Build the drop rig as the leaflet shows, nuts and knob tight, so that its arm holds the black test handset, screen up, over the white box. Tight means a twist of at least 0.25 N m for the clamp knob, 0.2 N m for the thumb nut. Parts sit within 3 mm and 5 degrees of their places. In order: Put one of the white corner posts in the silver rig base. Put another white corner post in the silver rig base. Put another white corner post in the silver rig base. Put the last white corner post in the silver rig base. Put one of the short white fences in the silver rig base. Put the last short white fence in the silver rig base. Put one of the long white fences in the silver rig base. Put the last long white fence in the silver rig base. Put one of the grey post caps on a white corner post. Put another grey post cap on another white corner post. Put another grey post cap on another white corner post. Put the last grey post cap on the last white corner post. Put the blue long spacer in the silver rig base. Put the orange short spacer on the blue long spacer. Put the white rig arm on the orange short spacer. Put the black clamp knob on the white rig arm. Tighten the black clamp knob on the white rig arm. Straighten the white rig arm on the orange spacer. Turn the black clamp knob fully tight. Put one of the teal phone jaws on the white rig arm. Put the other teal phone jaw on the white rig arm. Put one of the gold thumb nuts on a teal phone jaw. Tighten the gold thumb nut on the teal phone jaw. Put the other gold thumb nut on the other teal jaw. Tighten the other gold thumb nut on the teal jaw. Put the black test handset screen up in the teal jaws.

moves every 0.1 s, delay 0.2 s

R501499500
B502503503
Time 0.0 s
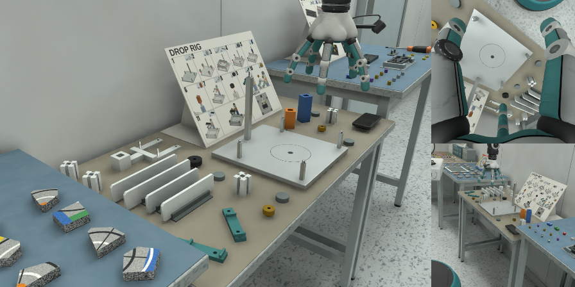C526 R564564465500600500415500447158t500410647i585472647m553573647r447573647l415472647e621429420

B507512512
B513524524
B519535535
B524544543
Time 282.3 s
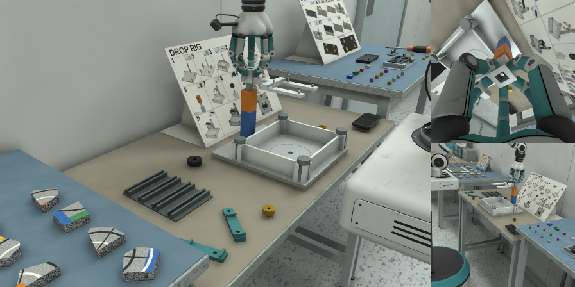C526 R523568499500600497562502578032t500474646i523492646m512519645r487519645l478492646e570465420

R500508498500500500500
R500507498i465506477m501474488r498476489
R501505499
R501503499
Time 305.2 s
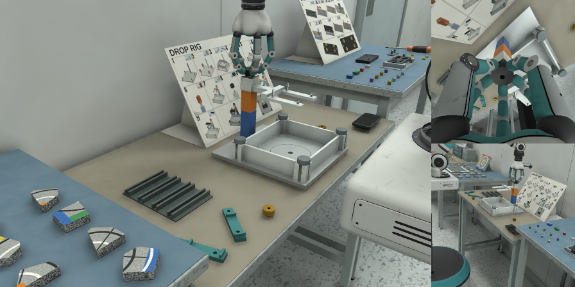C526 R523566499500600500573500432033t500474646i522492646m513519646r486519646l476492647e571464418

Rt500503499i497502499m498496499r502495498l503501499
Rt500499500i501500500m500501500r500501500l499500500
hold
Rt500499500m500500499r499500500l499500500
R501501499t500499500i501500500m501500500r499500500
Rt500497500i503499500m502502500r498502500l497499500
Rt500494500i507498500m505506500r495506500l494498500
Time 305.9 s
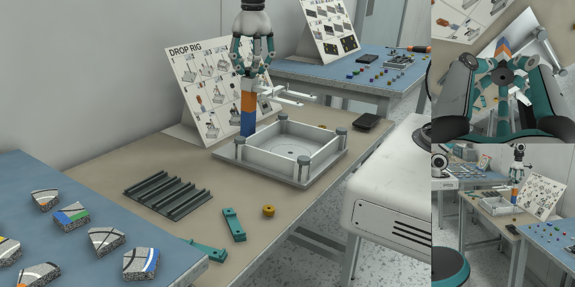C526 R523566499500600500573500432037t500472647i524491647m514521647r485521647l474492647e571464418

Ri507498500m505506500
Rt500498500i505499500r497503500
Ri502500500m502502500l499500500
hold
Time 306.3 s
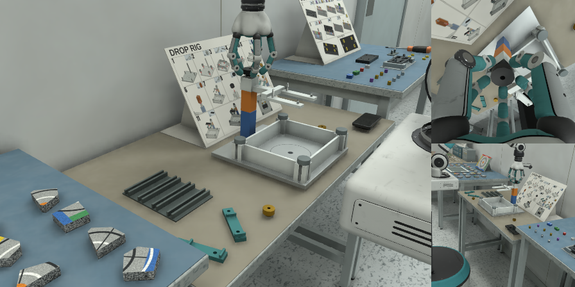C526 R523566499500600500573500432049t500467647i530489647m518526647r481526647l470490647e571464418

R501498500500498500500
R501498500500489500500
R501498500500477500500r501500500
R500499499500463500500
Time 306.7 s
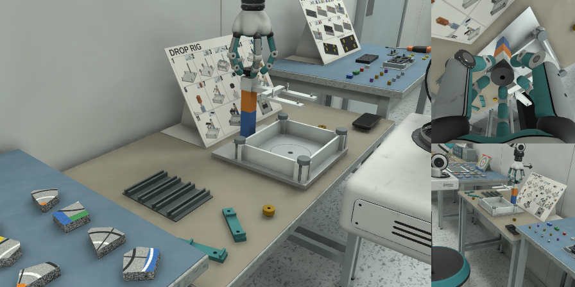C526 R523566499500600500575500434050t500467647i531490647m519527647r480526647l469490647e571464418

R500499499500453500500
R501500500500449500500
R501499500500448500500
R501499500500448500500
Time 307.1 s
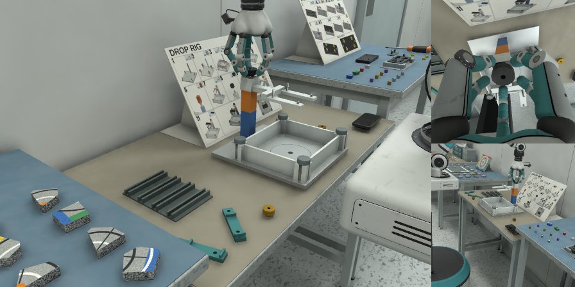C526 R522566499500600500600500497049t500467647i531490647m519527647r481526647l469490647e571464418

R501498499500448501500
R501499499500448501500
R501499499500448500500
R501500500500448500500
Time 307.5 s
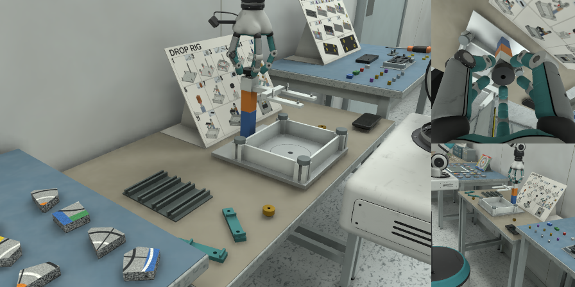C526 R522566499500600500580500561049t500467647i531490647m519527647r481526647l469490647e571464418

R500500500500448500500
R501499500500448500500
R501499500500448500500
R501499500500448500500
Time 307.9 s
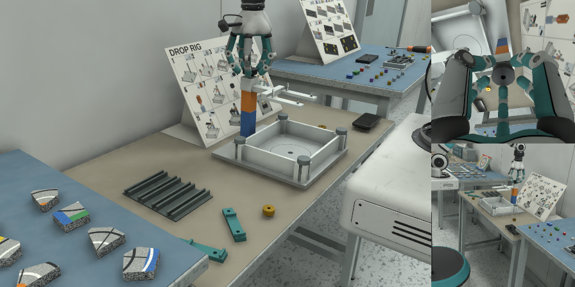C526 R522566499500600500513500599049t500467647i531490647m519527647r481526647l469490647e571464418

R500499500500448500500
R500499499501448500500
R501500499501448500500
R501500499500448500500
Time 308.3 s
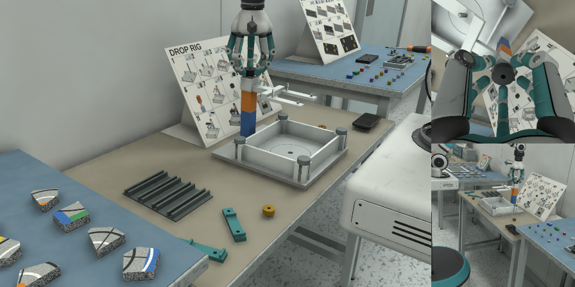C526 R522566499500600500440500580049t500467647i531490647m519527647r481526647l469490647e571464418

R501499499500449500500
R501499499500448500500
R501499499500448500500
R501499500500448500500
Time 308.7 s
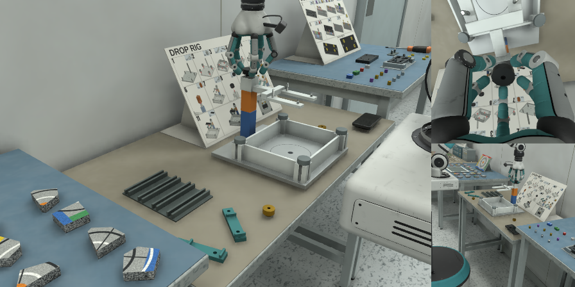C526 R522566499500600500401500514049t500467647i531490647m519527647r481526647l469490647e571464418

R501499500500448500500
R501499499501448500500
R501499499501448500500
R501499500500448500500
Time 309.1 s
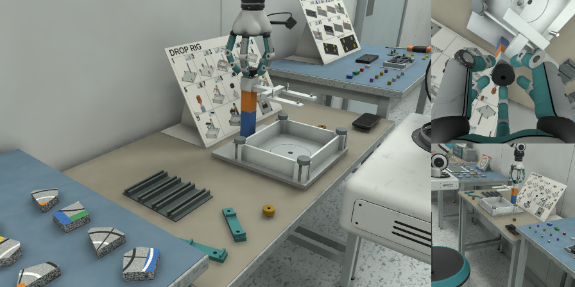C526 R522566499500600500426500432049t500467647i531490647m519527647r481526647l469490647e571464418

R500499500500448500500
R500499500500449500500
R501499499500456500500
R501500499500466500500
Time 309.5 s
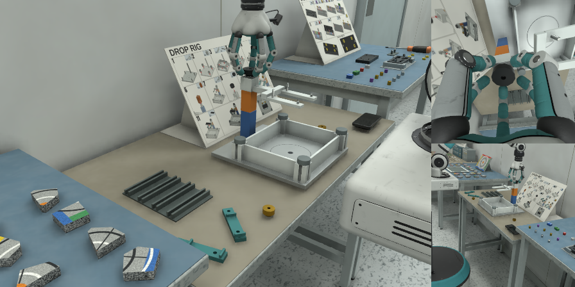C526 R522566499500600500495500400049t500467647i531490647m519527647r481526647l469490647e571464418

R501500499501479500500
hold
R501499499500499500500
hold
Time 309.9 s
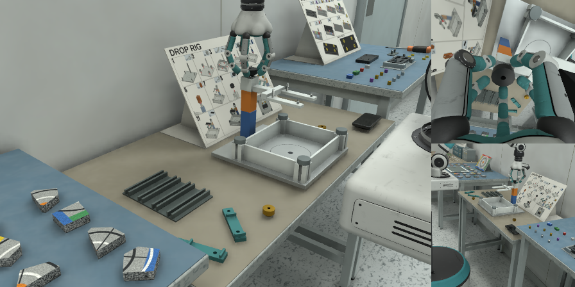C526 R522566499500600501529500404049t500467647i531490647m519527647r481526647l469490647e571464418

Rt500501500m499499500r501499500l502500500
Rt500504500i496502500m497496500r503496500l505501500
Rt500505500r503495500l506502500
Rt500505500i495502500m497496500r503495500l506502500
Rt500505500i495502500m497496500r503495500l506502500
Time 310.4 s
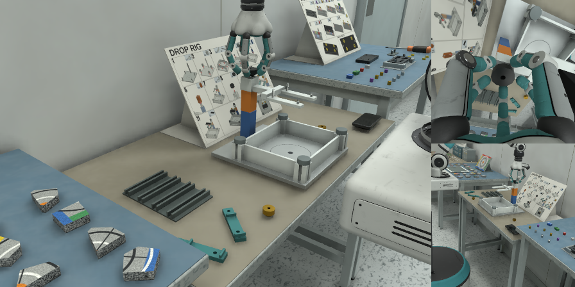C526 R522566499500600500529500404045t500470647i529490647m518525647r483524647l472491647e571464418

Rt500505500i495501500m497496500r504495500l506502500
Rt500505500i495501500m497496500r504495500l501500499
Rt500502499i498501499m498498499r502497499l504502498
Rt500506497i492503496m495493496r505493495l510504495
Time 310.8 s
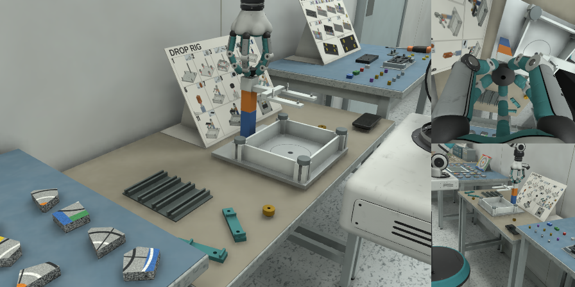C526 R522566499500600500528500404035t500474647i525492647m516522647r485520648l476492648e571464418

Rt500510495i487504493m492488493r509488492l516506492
R501499500t500508496i489503495m493490495r507490494l514505494
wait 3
Rl512505494
R501499500500508500500
R501499500500519500500
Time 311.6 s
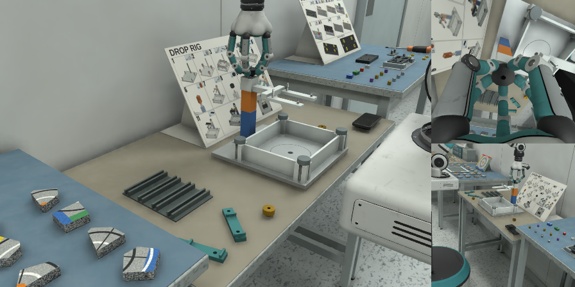C526 R522566499500600500528500404033t500475646i524493646m515521647r486519647l477492647e571464418

R501499499500533500500
R501499499500545500500m492491494
R501499500500550500500t500508496i489504495m491491494r507489494l513504494
R501499500500551500500t500509496i488504494m490490493r507488493l515505493
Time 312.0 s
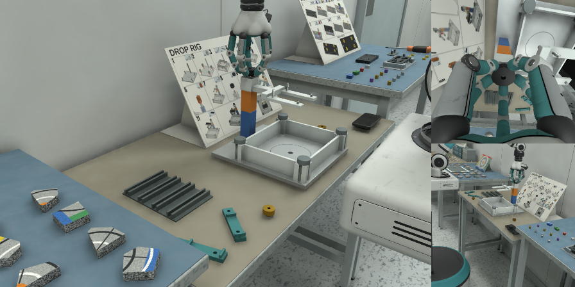C526 R522566499500600500501500400033t500475646i524492646m516520647r486519647l477492647e571464418

R501499500500552500500t500511495i486505493m489487492r509486492l517505492
R501499500500553500500
R501499500500552500500
R502499499500552500500l516506492
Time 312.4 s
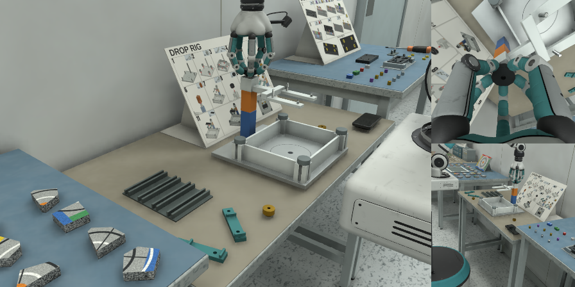C526 R522566499500600500431500427033t500476646i524493646m515520647r486519647l477492647e571464418

R502499499500552500500
R501499499500552500500
R501499499500552500500
R501498499500552500500
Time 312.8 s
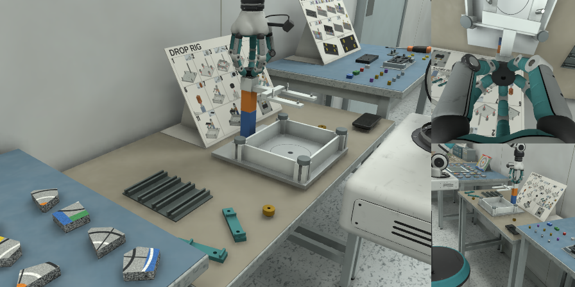C526 R522566499500600500400500507033t500476646i524493646m515520647r486519647l477492647e571464418

R501498499500552500500
R501499499500552500500
R501499499500552501500
R501499499500552501500
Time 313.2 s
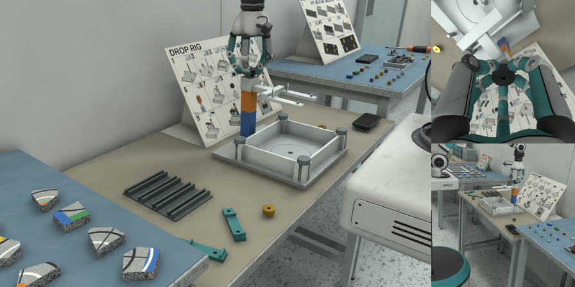C526 R522566499500600500427500568033t500476646i524493646m515520647r486519647l477492647e571464418

R501499499500553500500
R500498499500553500500
R500498499500552500500
R501497499500552500500
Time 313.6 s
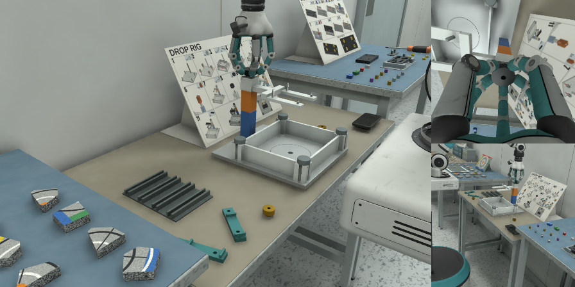C526 R522567499500600500497500600033t500476646i524493646m515520647r487519647l477492647e571464418

R501497499500552500500m488488492r508485491
R501497499500552501500
R501497499500552501500
R501497499500552500500
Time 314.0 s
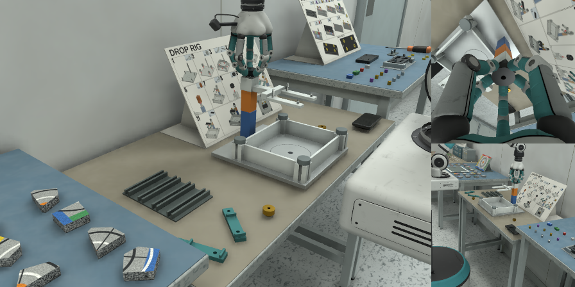C526 R522567498500600500575500566033t500476646i524493646m515521647r486519647l477492647e571464418

R501498499500552500500
R501498499500552500500
R501498499500552500500
R501498499500548500500
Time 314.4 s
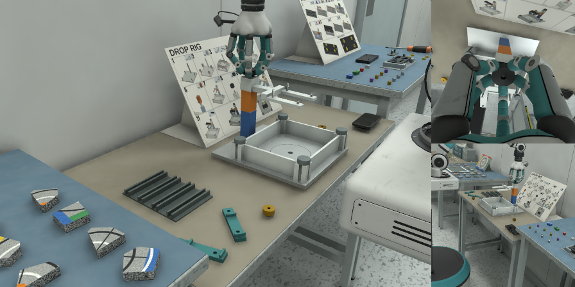C526 R522567498500600500600500504033t500476646i524493646m515521647r486519647l477492647e571464418

R501498499500538500500
R501498499500525500500
R501498499500511500500t500509496i487503494m490490493r507488493l513507493
R502498499500503500500t500507497i490502496m491492495r506490495l511506495
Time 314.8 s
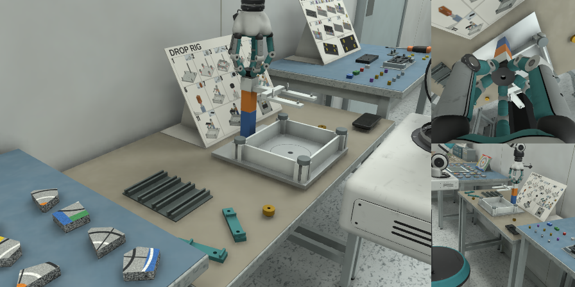C526 R522567498499600500579500439033t500476646i524493646m515521647r486519647l477492647e571464418

hold
Rt500508496i489503495m491491494r506489494l512506494
R501498499t500505498i494502497m495495497r504494497l507504497
Rt500501500i499500500m500499500r500499500l501500500
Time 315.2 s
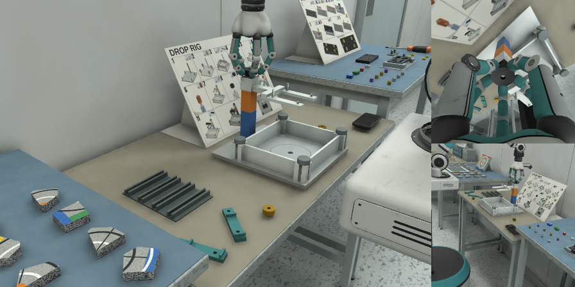C526 R522566498499600500573500431034t500475647i524492647m515521647r486519647l476491648e571464418

Rt500499500i501500500m500501500r500501500l499500500
Rm500501500r500501500
Rt500499499i501500499r500501499l499500499
Rm500501499r499501499
Rt500496500i504499500m502503500r497503500l496499500
Rt500494500i506498500m504505500r495506500l493499499
Rt500495500i505498500m503504500r496505500l494499499
R501499500t500498500l497500499
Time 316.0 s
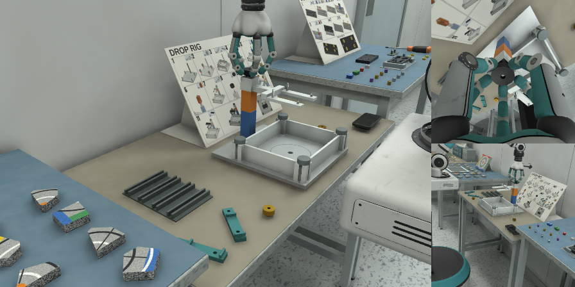C526 R522566498500600500573500431043t500470647i528491646m517524647r483523647l472490647e571464418

Ri501500500l499500500
Rr500501500
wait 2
R501500499500495500500
R501500499500484500500
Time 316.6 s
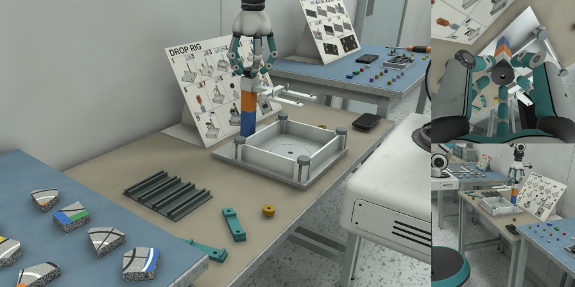C526 R522566498500600500573500431049t500467647i531490646m519526646r481526647l469490646e571464418

R501500500500471500500
R500499500500459500500
R500499500501451500500
R501499499501448500500
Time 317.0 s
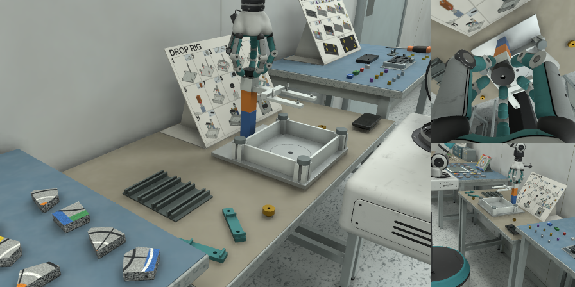C526 R523567498500600500591500458049t500468647i531490646m519526646r481526647l469490646e571464418

R501499499500448500500
R501498500500448500500
R501499500500448500500
R501499500500448500500
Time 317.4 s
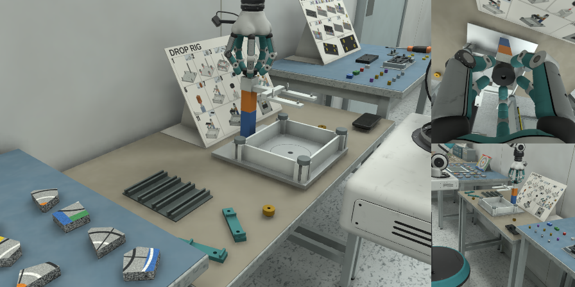C526 R522566498500600500594500533049t500467647i531490646m519526646r481526647l469490646e571464418

R501499499500448500500
R501499500500448500500
R501499500500448500500
R501499500500448500500
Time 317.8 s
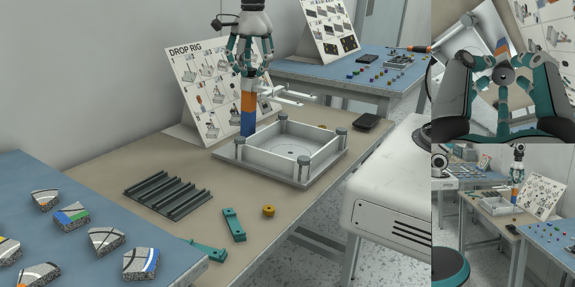C526 R522566498500600500543500590049t500468647i531490646m519526646r481526647l469490646e571464418

R501499499500448500500
R501499499500448500500
R501499499500448500500
R501499500500448500500
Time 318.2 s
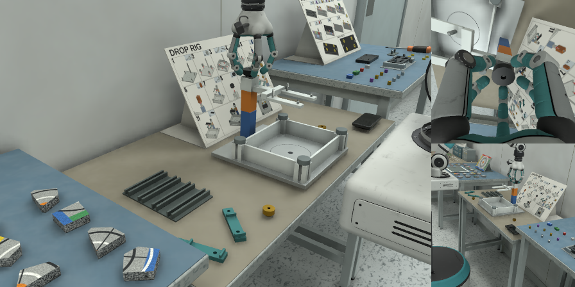C526 R522566498500600500467500594049t500467647i531490646m519526646r481526647l469490646e571464418

R501500500500448500500
R500500499501448500500
R500499499501448500500
R500498499500448500500
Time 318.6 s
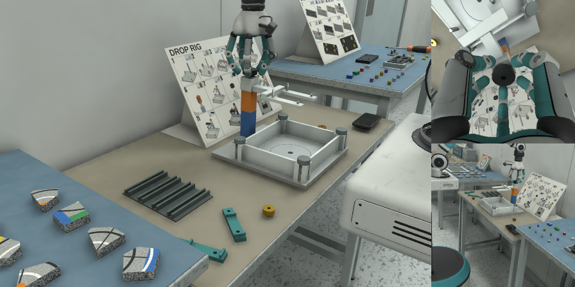C526 R523566499500600500410500544049t500468647i531490646m519526646r481526647l469490646e571464418

R501499499500448500500
R501499500500448500500
R501499500500449500500
R501499499501449500500
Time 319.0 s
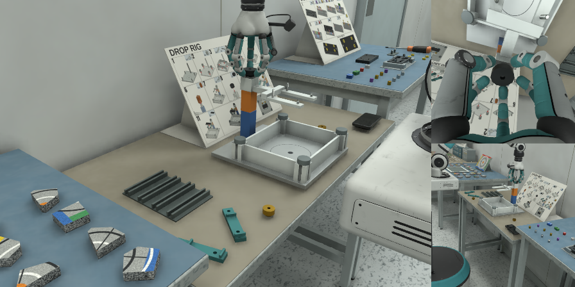C526 R522566498500600500409500458049t500468647i531490646m519526646r481526647l469490646e571464418

R501499499501448500500
R501499499500448500500
R501499499500448500500
R501499500500450500500
